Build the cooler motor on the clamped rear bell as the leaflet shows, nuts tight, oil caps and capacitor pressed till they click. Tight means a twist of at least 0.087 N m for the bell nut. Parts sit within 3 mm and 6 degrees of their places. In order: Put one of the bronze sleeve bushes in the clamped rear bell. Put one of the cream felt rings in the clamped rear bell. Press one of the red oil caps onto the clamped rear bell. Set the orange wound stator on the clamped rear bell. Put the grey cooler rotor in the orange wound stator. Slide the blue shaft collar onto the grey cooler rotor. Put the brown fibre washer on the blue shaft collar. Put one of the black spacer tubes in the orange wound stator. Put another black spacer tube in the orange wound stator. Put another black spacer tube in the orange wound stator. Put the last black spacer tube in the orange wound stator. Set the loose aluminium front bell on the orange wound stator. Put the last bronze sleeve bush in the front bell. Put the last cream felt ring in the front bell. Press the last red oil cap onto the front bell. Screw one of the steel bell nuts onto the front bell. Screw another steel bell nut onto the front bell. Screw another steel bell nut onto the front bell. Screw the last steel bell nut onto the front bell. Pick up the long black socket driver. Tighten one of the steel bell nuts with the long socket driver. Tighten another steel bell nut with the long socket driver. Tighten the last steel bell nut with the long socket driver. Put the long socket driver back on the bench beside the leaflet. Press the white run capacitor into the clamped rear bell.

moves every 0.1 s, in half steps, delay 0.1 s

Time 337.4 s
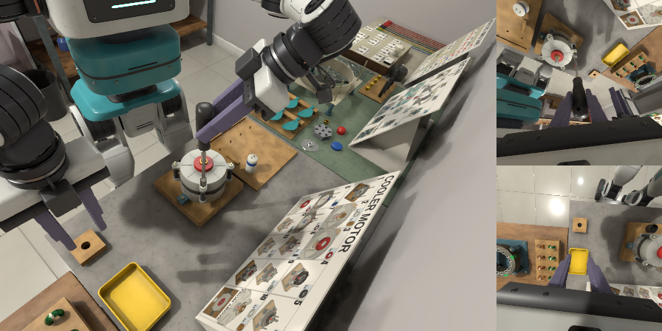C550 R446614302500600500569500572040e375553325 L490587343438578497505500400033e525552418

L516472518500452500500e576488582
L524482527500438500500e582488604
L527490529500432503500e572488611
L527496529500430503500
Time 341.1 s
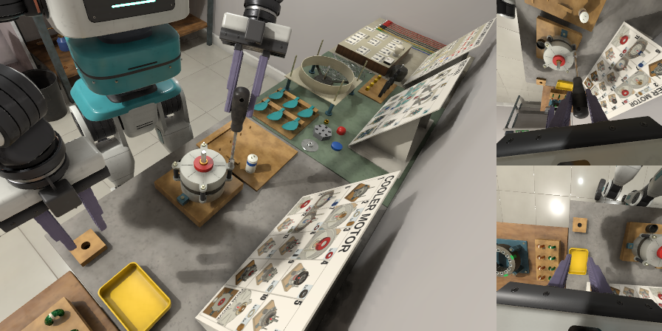C550 R446614302500600500569500572040e375553325 L506591360487578439598501480033e550541468

L497502500500520497500
L499500501499528499500
L499500501499534499500
L499500501499542499500
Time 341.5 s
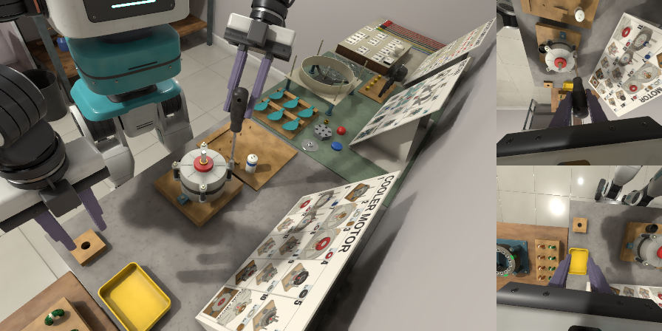C550 R446614302500600500569500572040e375553325 L506591361478578442593500464033e550544468

L497500500499548499500
L497500500499552499500
L497500500499554499500e497518462
L499500501499554499500
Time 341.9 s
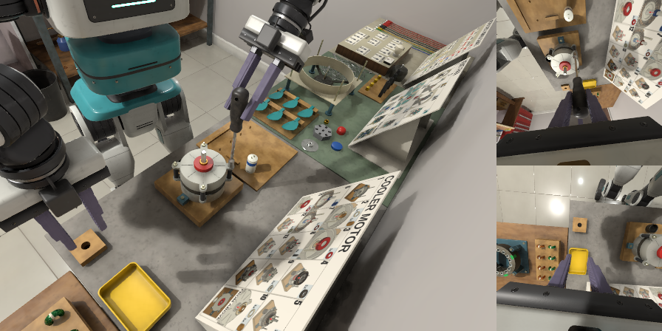C550 R446614302500600500569500572040e375553325 L505591361458579454573500432033e551550465

L497500503499554499500
L497500503499556499500
L497500503497556500500
L497500503499554501500e474502434
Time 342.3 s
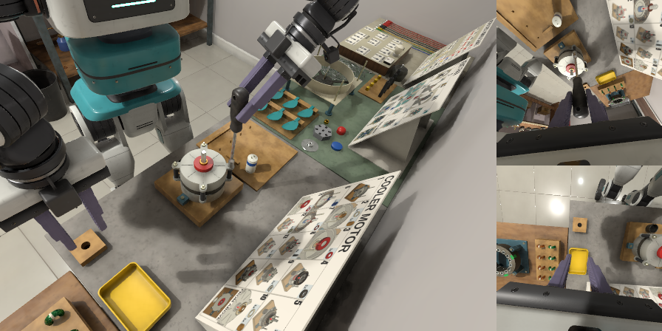C550 R446614302500600500569500572040e375553325 L505591361444579476539500408033e549553453

L497500503499552501500
L497500503497552500500
L497500503499546499500
L499500501500540500500
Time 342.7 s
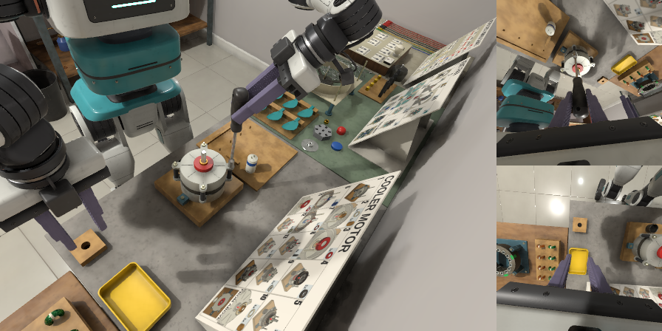C550 R446614302500600500569500572040e375553325 L505591362438579499502500400033e543554438

L500498503499534501500
L500498503499528501500
L499498501499522501500
L499498501500516500500
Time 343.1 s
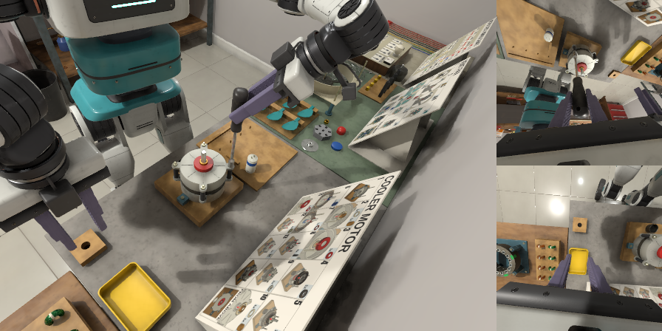C550 R446614302500600500569500572040e375553325 L505591362439579511482500402033e535554428

hold
hold
L499498501499494501500
L499498501499486501500
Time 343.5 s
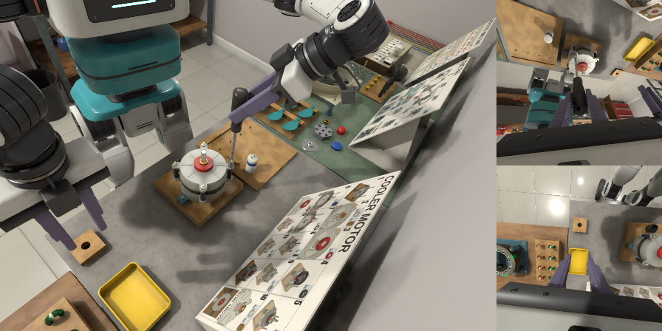C550 R446614302500600500569500572040e375553325 L505591362440579515476500403033e533553425

L499494499499486501500e517494522
L499492499500492500500
L499490499
L500488500499498501500
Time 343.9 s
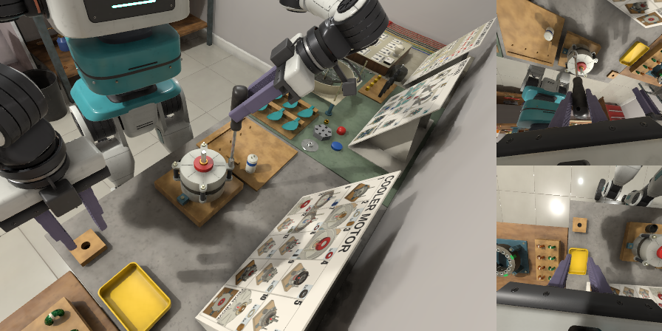C550 R446614302500600500569500572040e375553325 L505590362439579509484500401033e536552429

L503476500500494503500
L500462500501488501500
L492450497500474500500
L483446496500456500500
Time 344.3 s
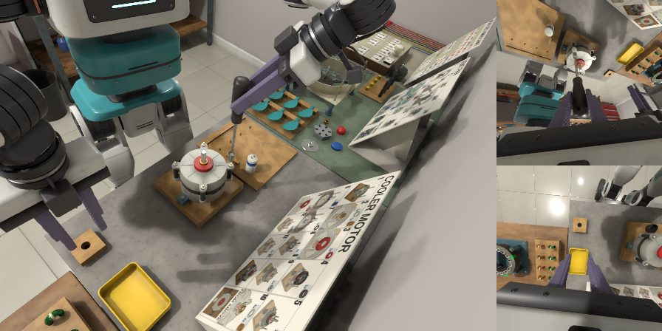C550 R446614302500600500569500572040e375553325 L504584362438578505492500400033e537551430

L475460496500442500500e541478574
L468474494500432500500e540478585
L462482494501428501500e532478585
L462484494500428503500e519472574
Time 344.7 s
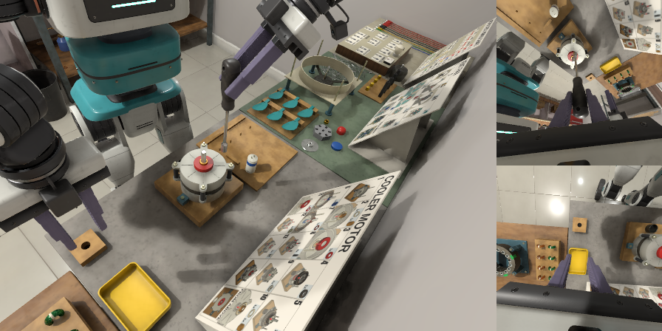C550 R446614302500600500569500572040e375553325 L498576361443579477537499407033e545546445

L465488494500428503500e507462561
L465490494500428500500
L465492494500428500500
L465498494501428501500
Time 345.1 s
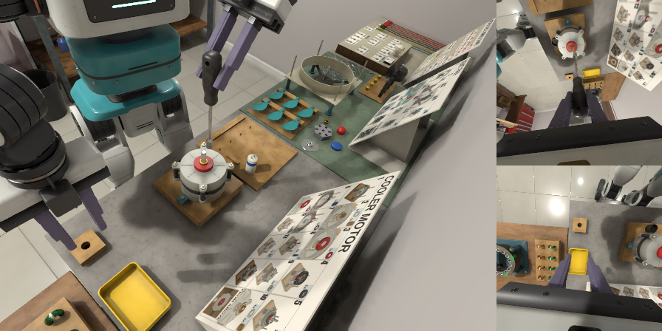C550 R446614302500600500569500572040e375553325 L490574359464578450580499440033e547537459

L465504497501428501500
L465508497501428501500e434406479
L465512497501428501500e415404464
L465514497501428501500e399414449
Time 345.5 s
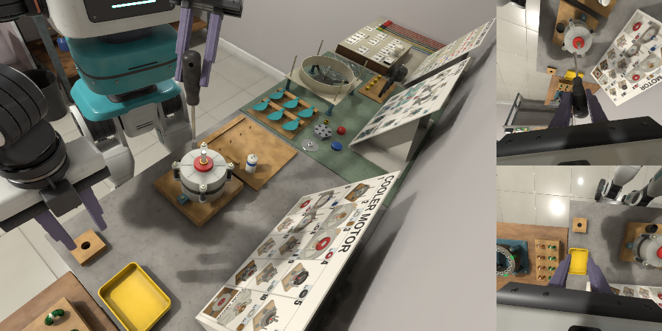C550 R446614302500600500569500572040e375553325 L482575358495578438600499490033e537520458

L465516497499426501500
L468518497499428501500
L473530500500438500500
L483540502500450500500
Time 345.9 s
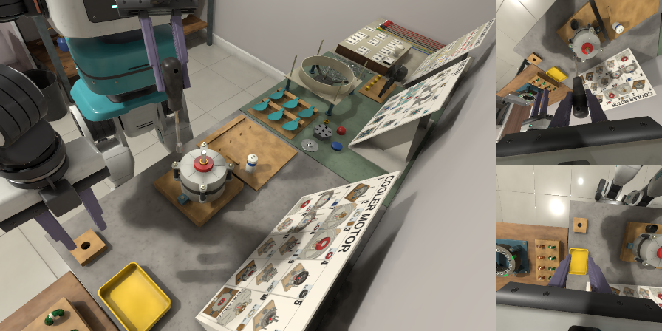C550 R446614302500600500569500572040e375553325 L475579358527578444590499543033e512504445

L493542501499466501500e441496462
L499536501499480501500e464502476
L501520501499490501500e484502488
hold
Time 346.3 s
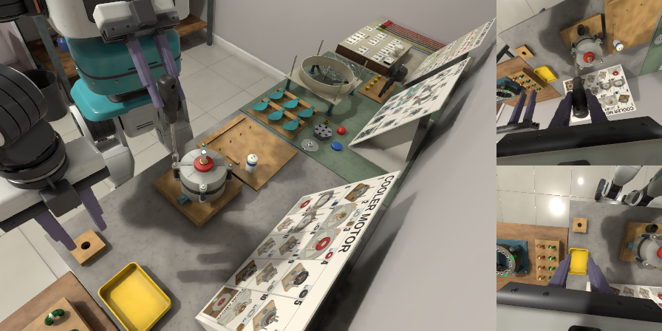C550 R446614302500600500569500572040e375553325 L474587358540578452578499563033e498502436

hold
hold
L496500501
L494502500
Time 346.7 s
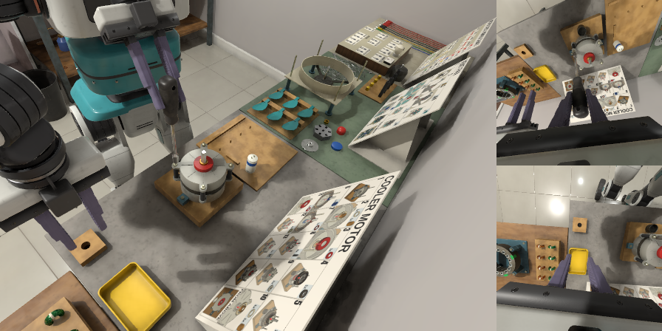C550 R446614302500600500569500572040e375553325 L474588358539578452578500563033e498502436

L496504501
L499506501
L500508500
L500508500
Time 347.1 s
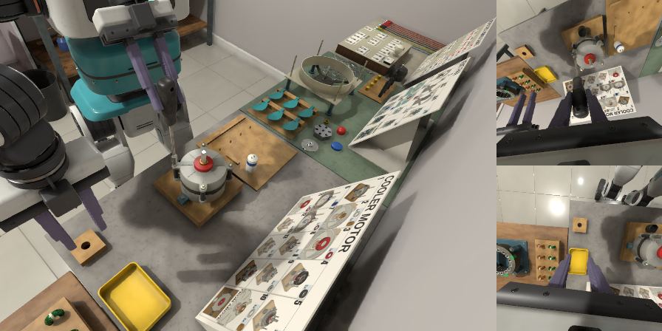C550 R446614302500600500569500572040e375553325 L473588358539578452578500563033e497502435

L500506500
L500504500
L500506500
L500506500
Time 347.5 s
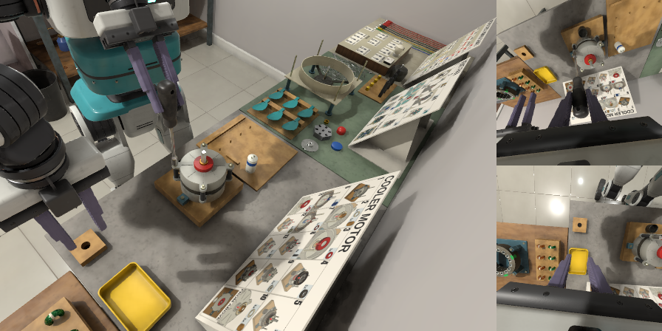C550 R446614302500600500569500572040e375553325 L473590358539578451578500563033e497503434

L500506500501508501500
L500506500501516501500
L500506500501520501500
L500506500503520500500
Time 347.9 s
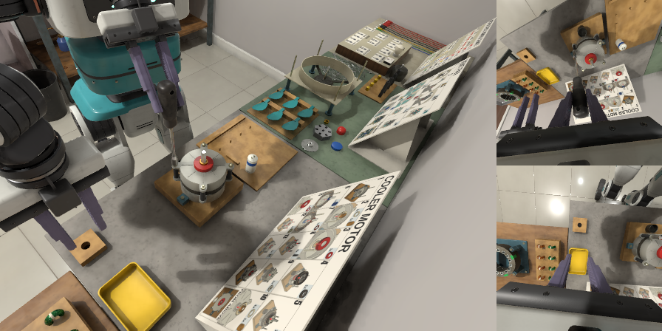C550 R446614302500600500569500572040e375553325 L473590358536578448582500557033e499503435

L500506500503514500500
hold
hold
L500500500
L501496499501498501500
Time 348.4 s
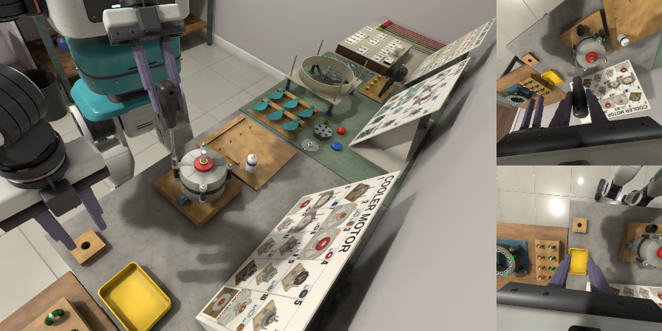C550 R446614302500600500569500572040e375553325 L473590358531578446587500550033e503504437

L501494499501490501500
L501494501500482500500
L500496500500480500500
L500498500500482500500e471494492
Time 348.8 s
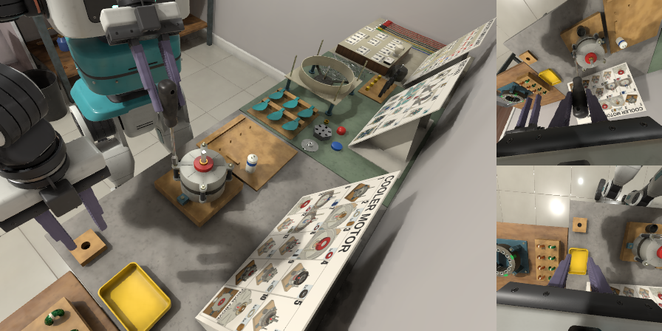C550 R446614302500600500569500572040e375553325 L473589358535579449583500556033e501504436

L500500500500490500500
hold
hold
L503500500
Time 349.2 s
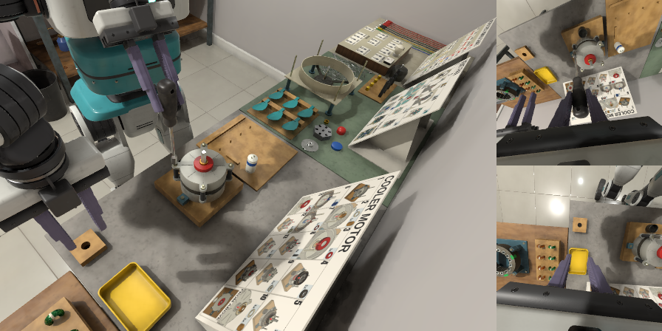C550 R446614302500600500569500572040e375553325 L473589358539579452578500563033e497503435

L504500499
L504502499
hold
L500504500
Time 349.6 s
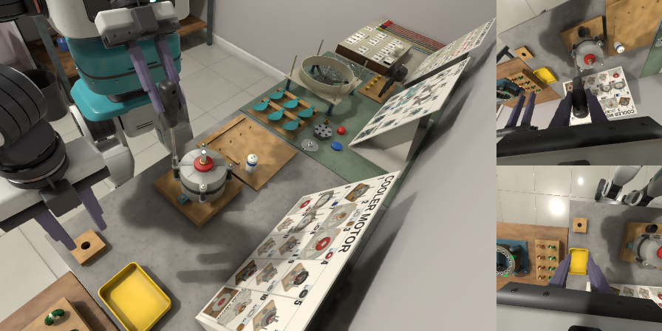C550 R446614302500600500569500572040e375553325 L474589358539579452578500563033e498503435

L500506500
L500506500
L500508500
L500508500500508500500
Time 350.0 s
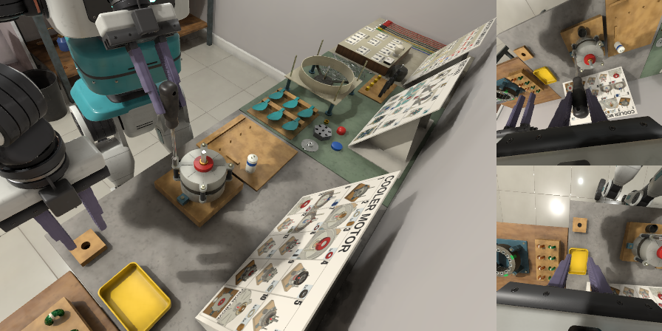C550 R446614302500600500569500572040e375553325 L474590358539579452578500563033e498503434

L500508500500516500500
L500508500500520500500
L500508500500518500500
L500508500503512500500
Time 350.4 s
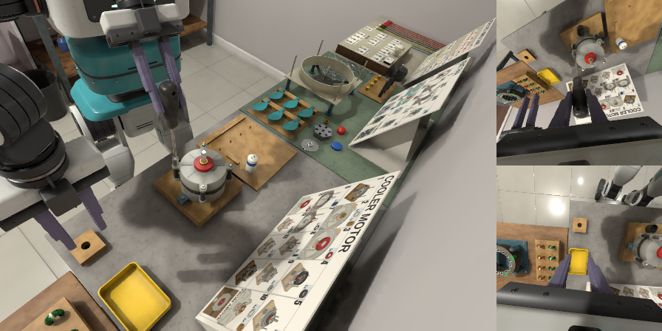C550 R446614302500600500569500572040e375553325 L474590358535578449582500557033e502503436

hold
L500508500
hold
L501508501500500500500
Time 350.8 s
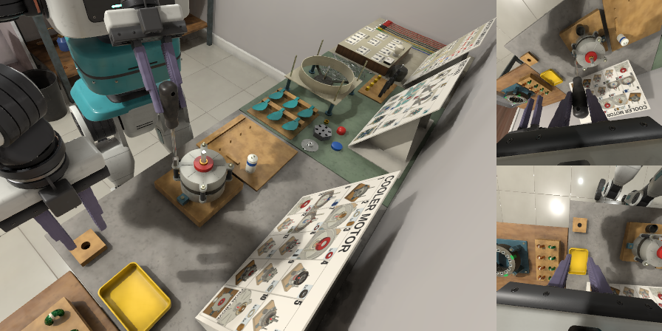C550 R446614302500600500569500572040e375553325 L474590357532578447586500550033e504504437

L498502504
L498498504499498499500
L498496504499492499500
L499494501500484500500
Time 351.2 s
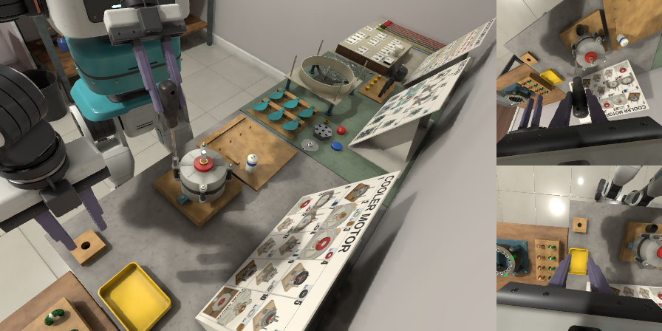C550 R446614302500600500569500572040e375553325 L473590358533578446586500552033e503503437

L500496500500480500500
L500500500500482500500
L500500500500488500500
hold
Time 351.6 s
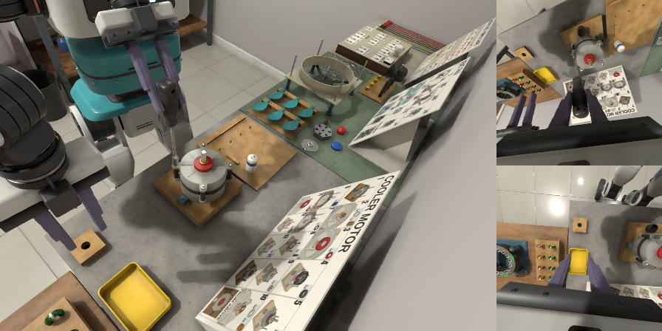C550 R446614302500600500569500572040e375553325 L473590358539578451578500563033e498503435

hold
hold
L499500499
L499502499
L499504499
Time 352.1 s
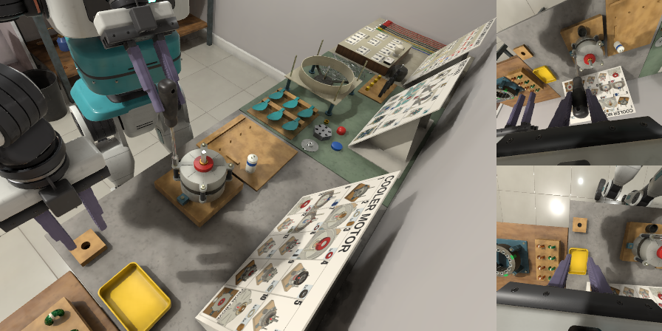C550 R446614302500600500569500572040e375553325 L473589358540578452577500563033e497503434

L500504500
L500506500
L500508500500502500500
L500508500500510500500e504498507
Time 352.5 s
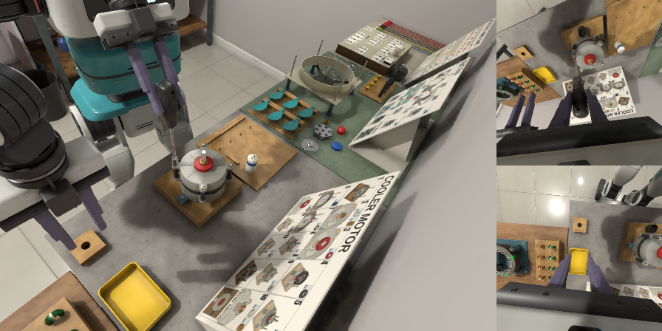C550 R446614302500600500569500572040e375553325 L473590358540578451577500563033e497503434

L500508500500518500500
L501508499500520500500
L501508499500518500500
L501506499500512500500
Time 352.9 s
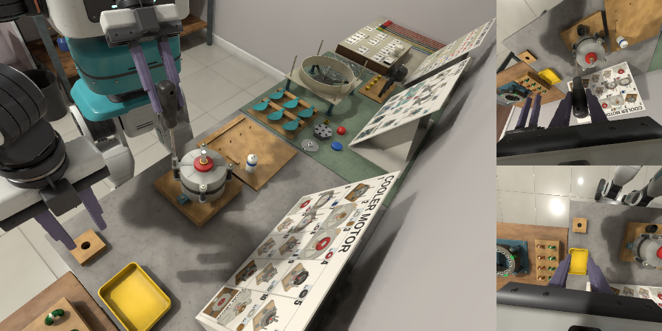C550 R446614302500600500569500572040e375553325 L473590358534577446585500553033e500503436

hold
L500498500
hold
hold
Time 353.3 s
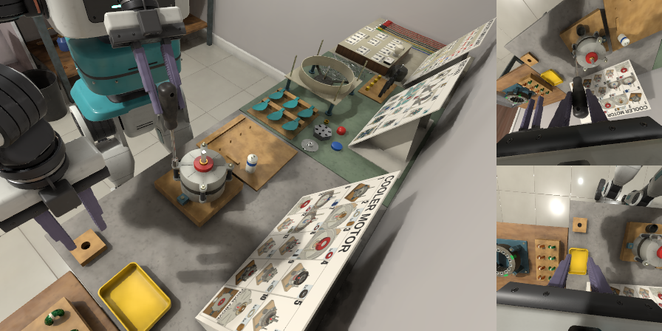C550 R446614302500600500569500572040e375553325 L473591358532578445587500550033e503503437

L500502500500506500500
L500502500500514500500
L500502500500522500500
L500502500500528500500
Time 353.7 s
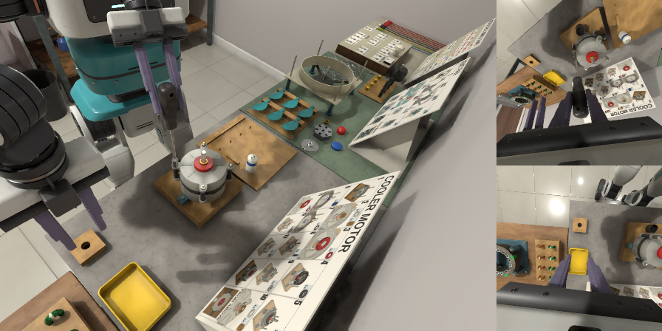C550 R446614302500600500569500572040e375553325 L473591358528577443590500544033e505504438

L499502499500536500500
L499502499500542500500e560520529
L499502499501548501500
L497502500500554500500
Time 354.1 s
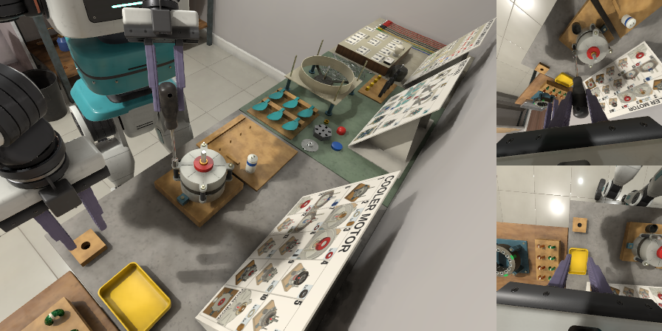C550 R446614302500600500569500572040e375553325 L473591358510577438599500516033e516507443

L496502501500556500500e569542534
L496502501500556500500
L496502501500556500500
L496502501501556501500
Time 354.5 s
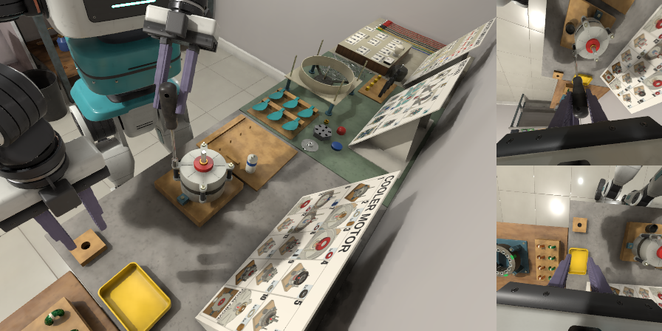C550 R446614302500600500569500572040e375553325 L472591358484577439597500475033e531516451

L496502501501558501500
L496502501500558500500
L496500504499556501500
L496500504499554501500
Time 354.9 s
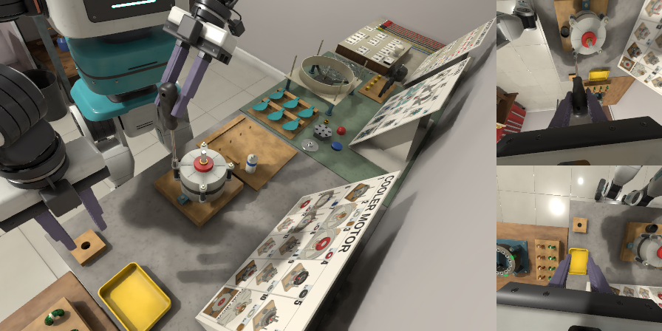C550 R446614302500600500569500572040e375553325 L472591358462578451579500438033e541531452

L497500503500548503500e511552476
L497500503500544503500
L497500503499536501500
L497500503499530501500
